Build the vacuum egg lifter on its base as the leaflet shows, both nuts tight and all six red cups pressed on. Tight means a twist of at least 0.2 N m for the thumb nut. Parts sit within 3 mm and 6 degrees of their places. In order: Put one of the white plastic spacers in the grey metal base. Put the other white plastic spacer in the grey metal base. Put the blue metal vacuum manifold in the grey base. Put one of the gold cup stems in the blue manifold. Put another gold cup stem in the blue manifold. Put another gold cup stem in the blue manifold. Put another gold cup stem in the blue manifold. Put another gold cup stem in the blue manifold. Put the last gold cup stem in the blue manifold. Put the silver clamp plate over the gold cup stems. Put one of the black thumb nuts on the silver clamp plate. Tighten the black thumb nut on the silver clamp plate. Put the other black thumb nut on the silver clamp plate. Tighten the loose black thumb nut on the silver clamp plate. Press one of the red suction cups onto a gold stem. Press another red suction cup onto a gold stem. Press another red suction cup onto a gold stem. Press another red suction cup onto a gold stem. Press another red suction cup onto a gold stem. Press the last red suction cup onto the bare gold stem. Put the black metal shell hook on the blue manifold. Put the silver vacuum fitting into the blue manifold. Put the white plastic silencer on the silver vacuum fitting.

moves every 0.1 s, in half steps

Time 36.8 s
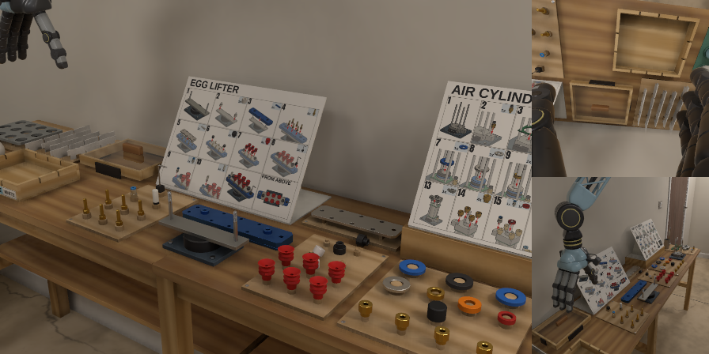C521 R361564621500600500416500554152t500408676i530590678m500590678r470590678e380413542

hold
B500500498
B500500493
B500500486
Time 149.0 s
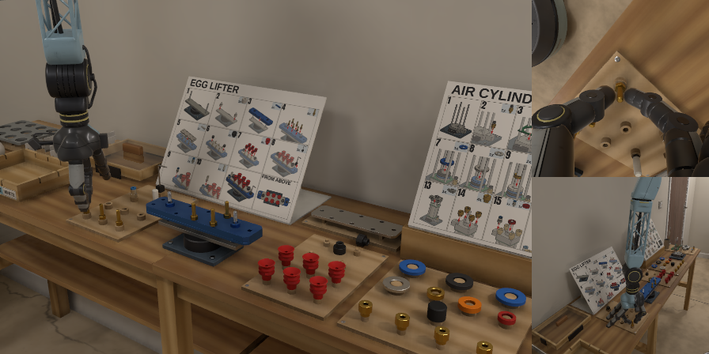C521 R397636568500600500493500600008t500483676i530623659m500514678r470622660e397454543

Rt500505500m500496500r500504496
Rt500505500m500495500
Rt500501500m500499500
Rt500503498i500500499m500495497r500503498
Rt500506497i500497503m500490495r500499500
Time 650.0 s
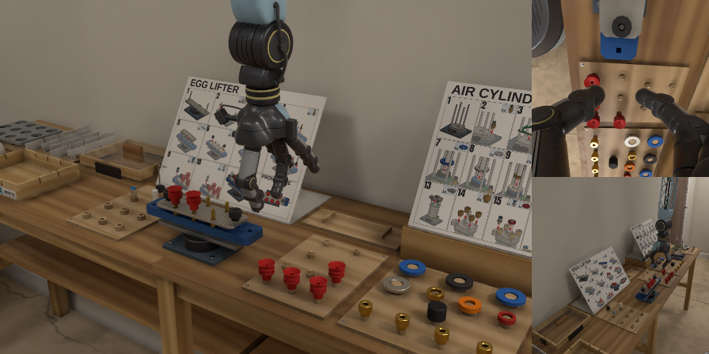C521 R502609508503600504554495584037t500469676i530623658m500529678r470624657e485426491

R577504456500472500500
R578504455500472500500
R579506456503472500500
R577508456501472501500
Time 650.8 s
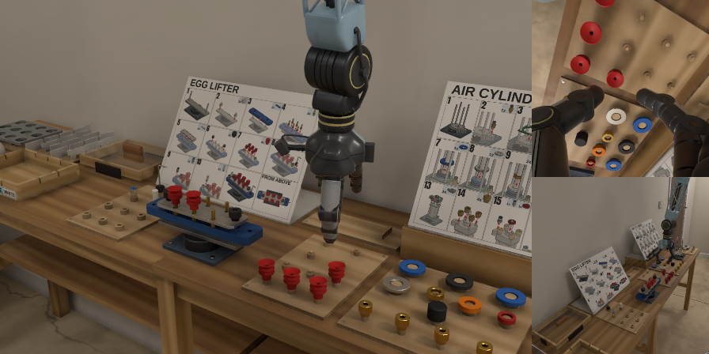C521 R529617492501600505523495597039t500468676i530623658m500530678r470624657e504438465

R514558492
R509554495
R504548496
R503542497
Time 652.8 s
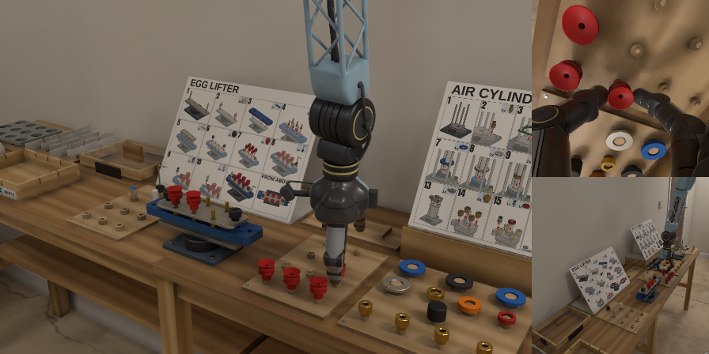C521 R531636491501600505523495597028t500474676i530621660m500525678r470624657e507456466

Rt500509497i500499501m500486495r500493506
Rt500512496i500494505m500482494
Ri500492506r500492506
Ri500491507r500492506
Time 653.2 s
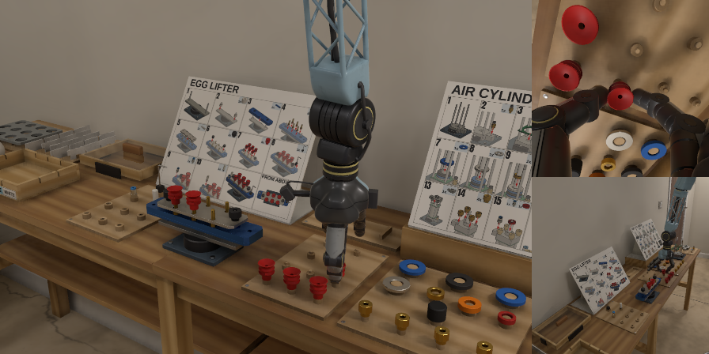C521 R531636491501600505523495597025t500475676i530617664m500523677r470617663e507456466

Ri500492505r500492506
Ri500492505r500492505
Ri500493504r500492505
R500496500i500492505r500492505
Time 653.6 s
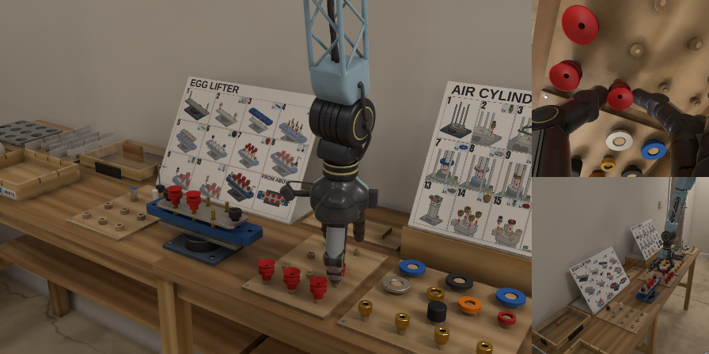C521 R531636491501600505523495597025t500475676i530606671m500523678r470606671e507456466

R499490499i500492504r500492505
R500484500
R500478500
R501472501i500496502r500498501
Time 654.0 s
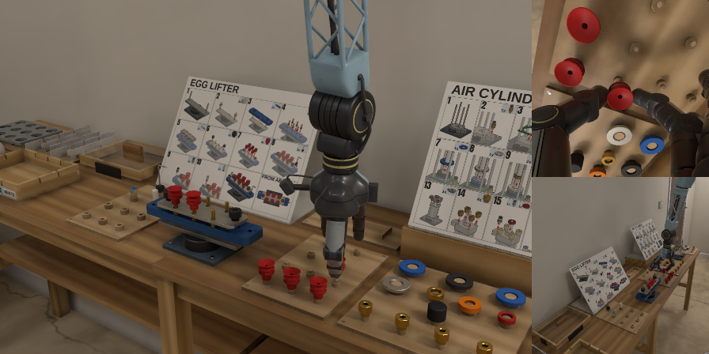C521 R531633491501600505523495597025t500475676i530599675m500523678r470600675e507453465

R499464501
R494458503
R493452507
R486448508
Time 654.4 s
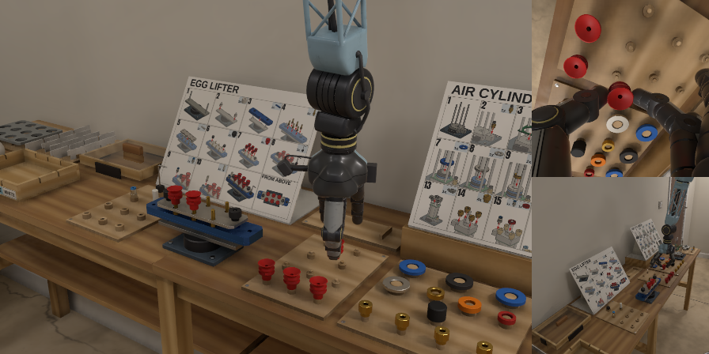C521 R530623492502600505523494597025t500475676i530595676m500523678r470599675e506444465

R484442509
R481436509499500501500
R477432511
R467436517499498501500
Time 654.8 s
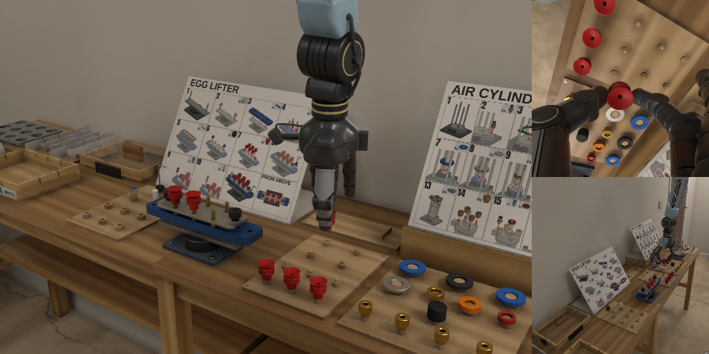C521 R525609494502600505523495597025t500475676i530595676m500523678r470599675e502431467

R455448522500496500500
R441468530500494500500
R429488539499492501500
R424500541499490501500
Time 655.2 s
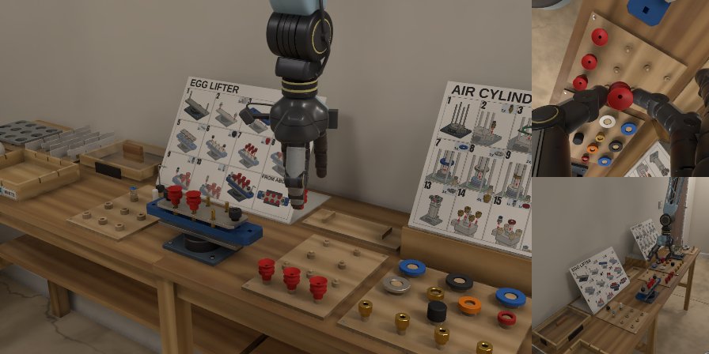C521 R512604501501600505518495598025t500475676i530595676m500523678r470599675e494422475

R422502540499490501500
R419502540500490500500
R419502542500490500500
R425502543500492500500
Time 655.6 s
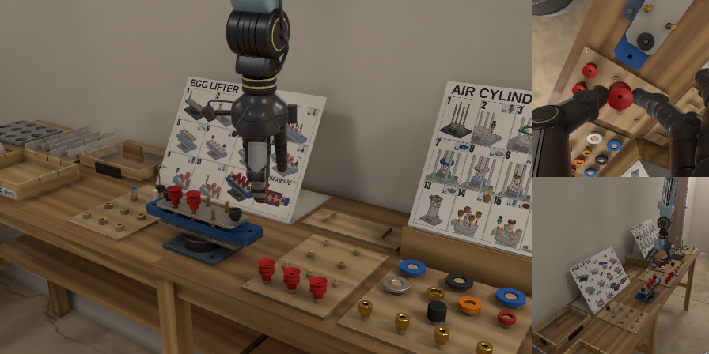C521 R495604510501600505511495599025t500475676i530595676m500523678r470599675e485421489

R429500539499492501500
R437498532499492501500
R441498528500492500500
R447500525500494500500
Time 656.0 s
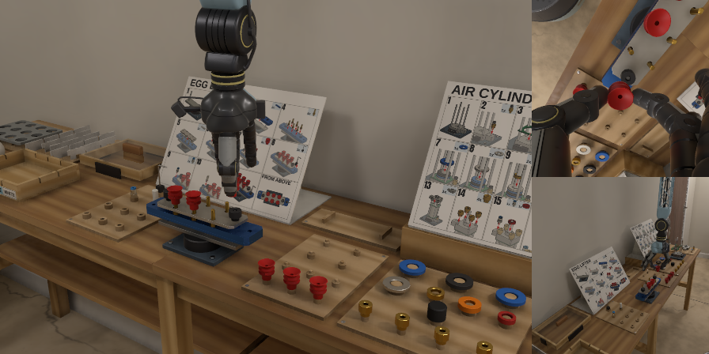C521 R482604517501600505505495600025t500475676i530595676m500523678r470599675e475420500

R454500524500494500500
R461502520
R471504516501496501500
R481510509
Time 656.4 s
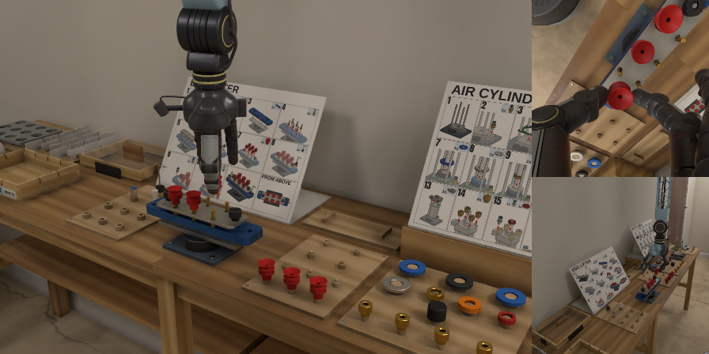C521 R474605521500600505502495600025t500475676i530595676m500523678r470599675e469420506

R493516504
R499516501
R500510500
hold
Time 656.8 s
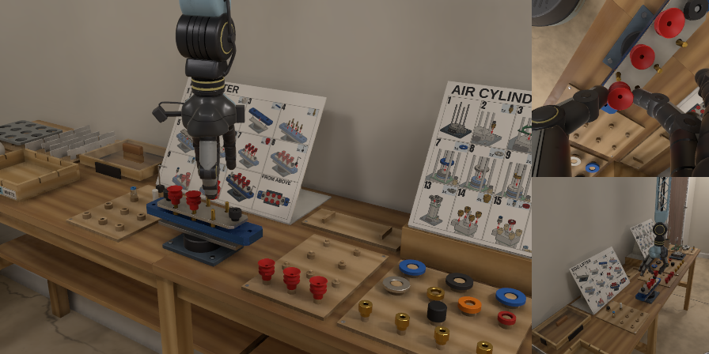C521 R473608521500600505502495600025t500475676i530595676m500523678r470599675e469423507

hold
hold
R500502500t500515495i500501499m500480493
R500506500t500523491i500502499m500468486r500501499
R500510500t500526489i500501499m500462482r500500499
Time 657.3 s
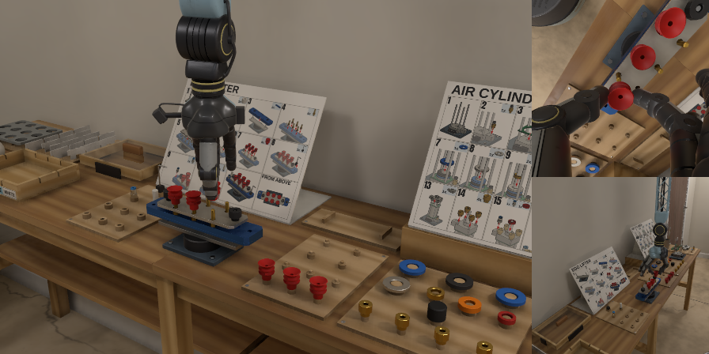C521 R473608521500600505502495600024t500476676i530596676m500523677r470599675e469424507

R500512500t500526488m500462481r500499500
R499512501i500499500r500497501
R499512501i500499501r500497502
R500512500t500525489m500461481r500497501
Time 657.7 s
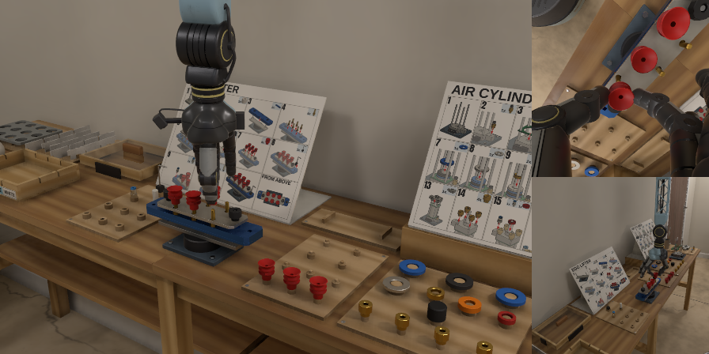C521 R473611521500600505502495600023t500476675i530596676m500523677r470596676e469426508

R501510499
R500510500
R500508500
R500506500
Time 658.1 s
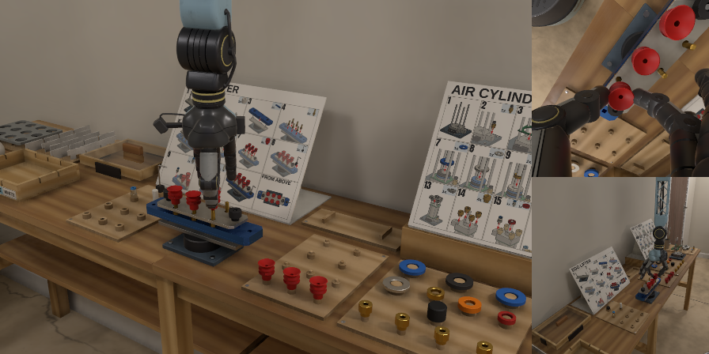C521 R473613521500600505502495600023t500476675i530595676m500523677r470594676e469429509

R500506500
R500506500
R500506500
R500504500
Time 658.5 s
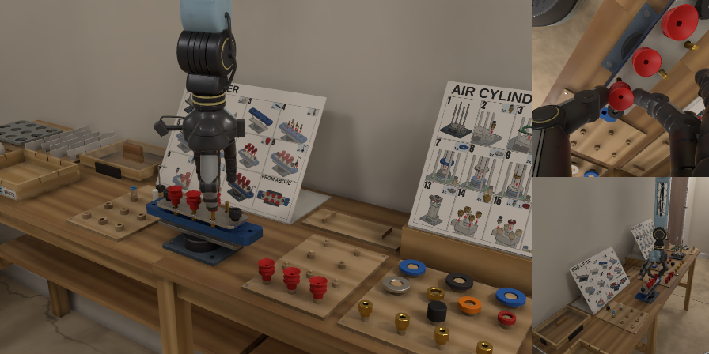C521 R473614521500600505502495600023t500476675i530595676m500523677r470594676e470430509

R500504500
R500504500
R500504500
R500504500
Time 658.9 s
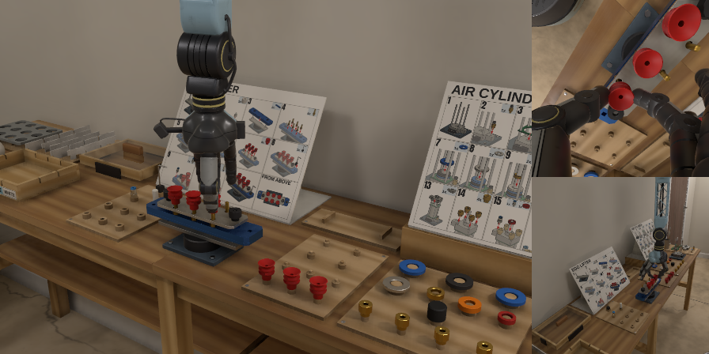C521 R473615521500600505502495600023t500476675i530595676m500523677r470594676e470431510

R500504500
R500504500
R500504500
R499504499
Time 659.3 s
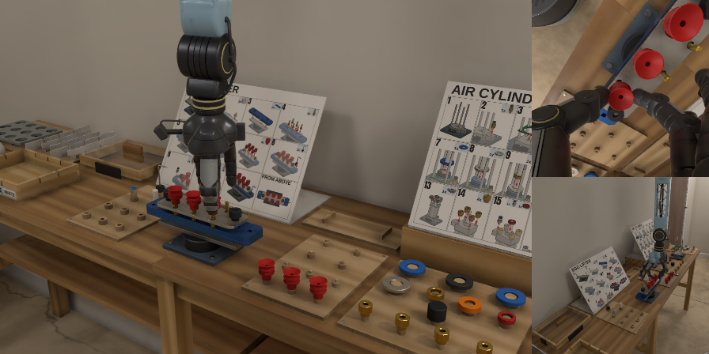C521 R473616521500600505502495600023t500476675i530595676m500523677r470594676e470432510

R499504499
hold
R500504500
R500504500
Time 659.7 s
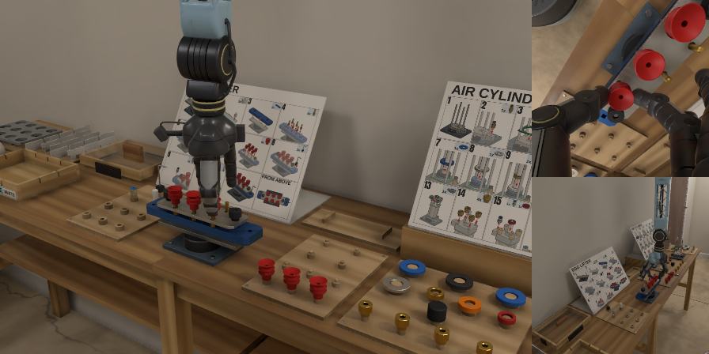C521 R473617521500600505502495600023t500476675i530595676m500523677r470594676e470432510

R500504500
R499506499
R499508499
R500510500
R500510500
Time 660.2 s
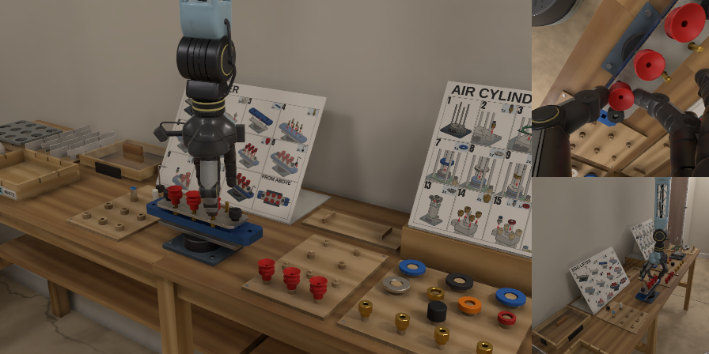C521 R473617521500600506502494600023t500476675i530595676m500523677r470594676e470432510

R500512500
R500514500
R500500500
hold
hold
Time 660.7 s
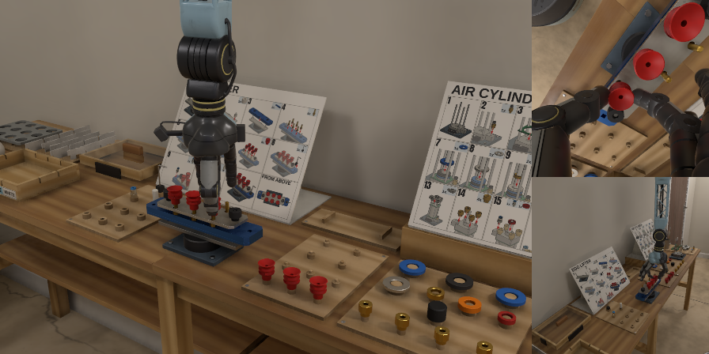C521 R473617521500600505502495600023t500476675i530595676m500523677r470594676e470432510

hold
hold
hold
R500500500
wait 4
Rt500514495m500477492
Rt500501500m500497500
Rt500499500m500501500
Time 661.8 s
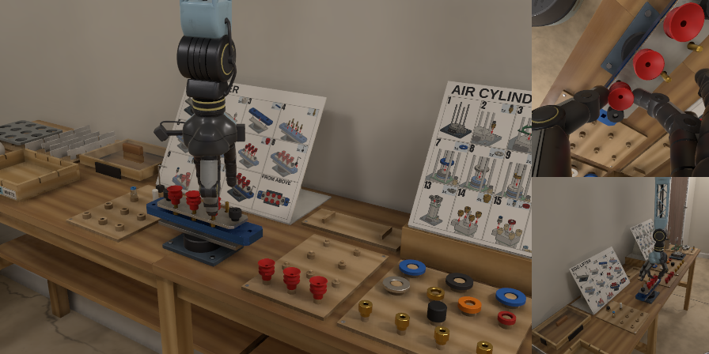C521 R473616521500600505502495600025t500475676i530595676m500523678r470594676e470432510

hold
Rt500500499
Rm500500499
Rt500497500m500503500
Rt500497500
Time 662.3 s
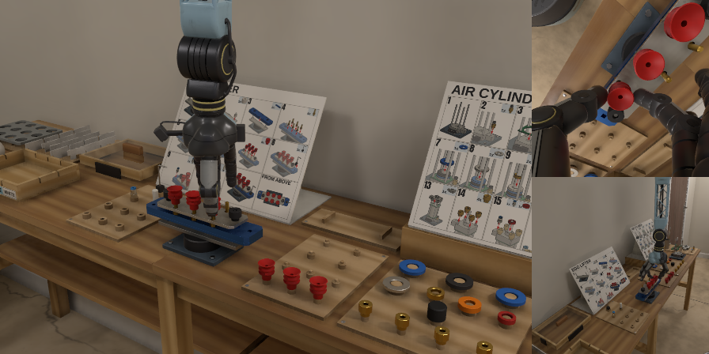C521 R473617521500600505502495600029t500473675i530595676m500525677r470594676e470432510

hold
Ri500508496r500509496
Ri500517491r500516491
Rt500499500i500517490m500501500r500517490
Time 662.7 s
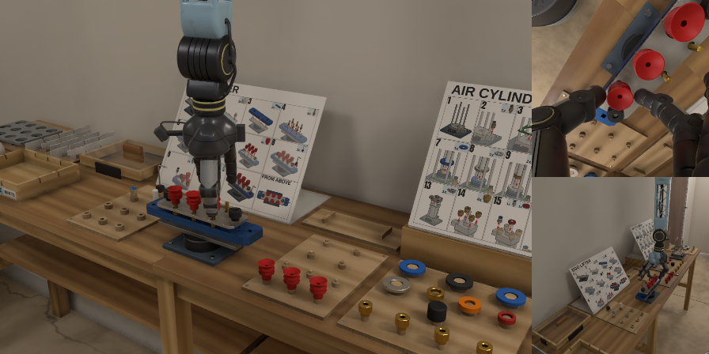C521 R473617521500600505502495600034t500470675i530607670m500527678r470606670e470432510

Ri500514490r500516490
Ri500511492r500512492
Ri500511491r500510492
R500498500r500507494
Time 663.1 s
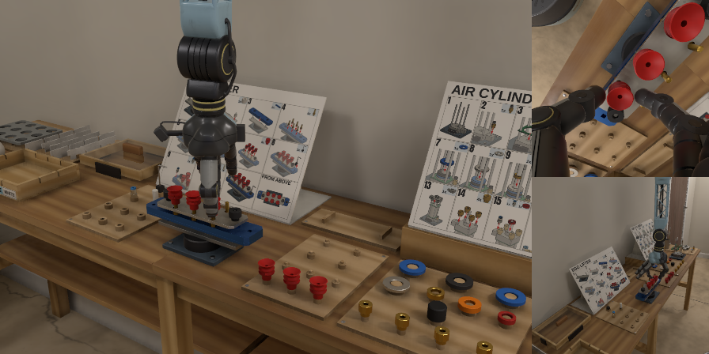C521 R473617521500600505502495600035t500470675i530622660m500528678r470621660e470432510

R499496499i500504496
R499492499
R500484500
R500476500
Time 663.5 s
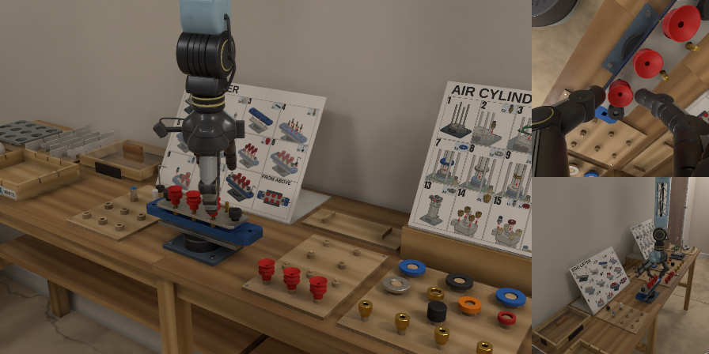C521 R473614521500600505502495600035t500470675i530624657m500528678r470624657e470430510

R500470500
R503468497
R507470493
R517476486
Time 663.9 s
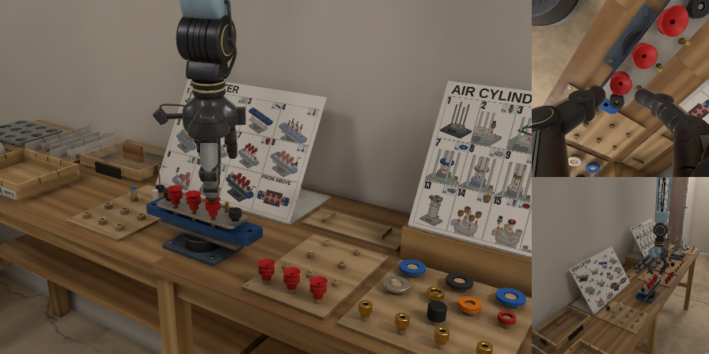C521 R474608520500600505502495600035t500470675i530624657m500528678r470624657e469424507

R528488474
R541496465500498500500t500499500m500501500
R551504455
R557508450500498500500
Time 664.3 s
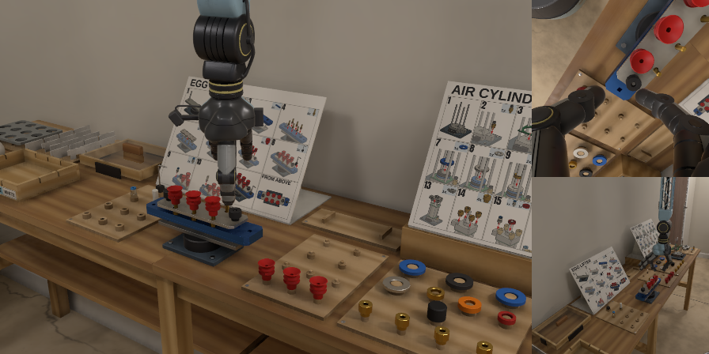C521 R483607512500600505501495600036t500469675i530624657m500529678r470624657e476423500

R560508444500496500500
R561506443t500499500m500501500
R561506443500498500500
R561508443500498500500
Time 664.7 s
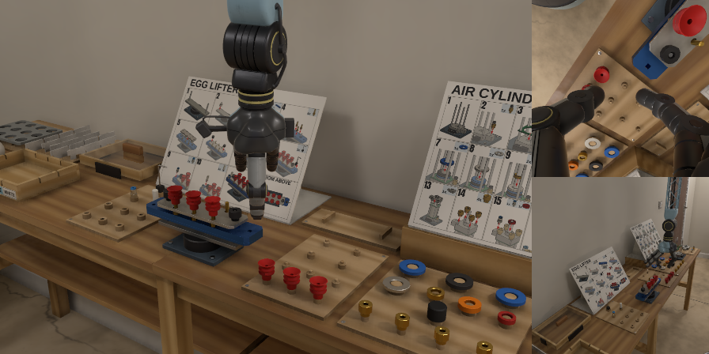C521 R497609500500600505499495600038t500468675i530624657m500530678r470624657e488425487

R563508444500498500500
R563508444500498500500
R563508444500496500500
R561510443
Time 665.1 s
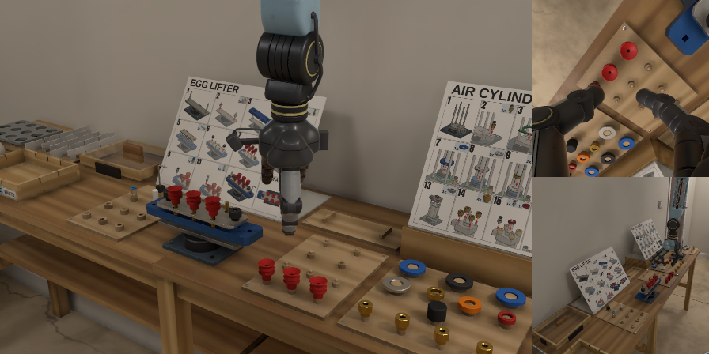C521 R510611488499600505496495600038t500468675i530624657m500530678r470624657e498427472

R560512444
R551522452500498500500
R536538469
R523552484
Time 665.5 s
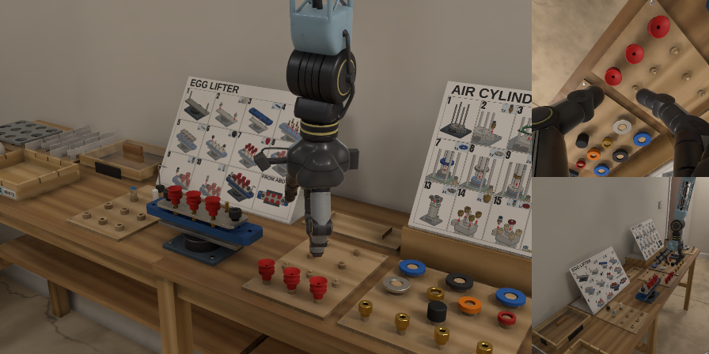C521 R520617479499600505495495600038t500468675i530624657m500530678r470624657e505433459

R512558492
R507554493500500497500
R504550493
R503544494
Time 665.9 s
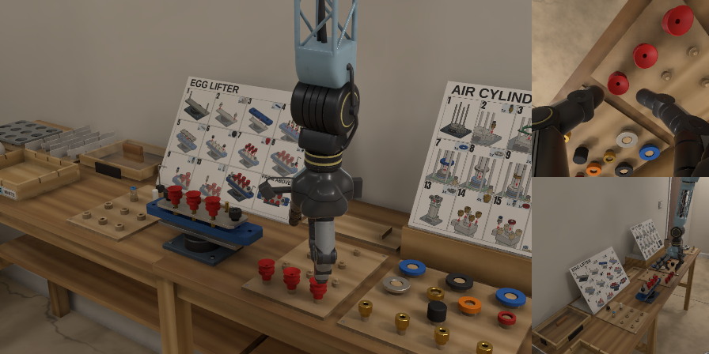C521 R521629478500600505495495600038t500468675i530624657m500530678r470624657e508444459

R502538496
R501530499
R500526500
R499520501
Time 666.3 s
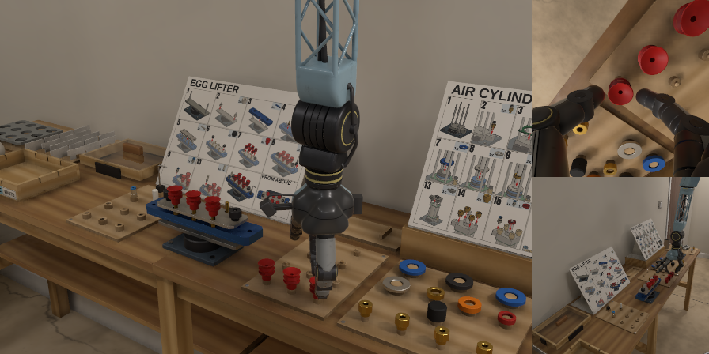C521 R522635478500600505495495600038t500468675i530624657m500530678r470624657e509451460

R499514501
R500506500
R500502500
R500500500
hold
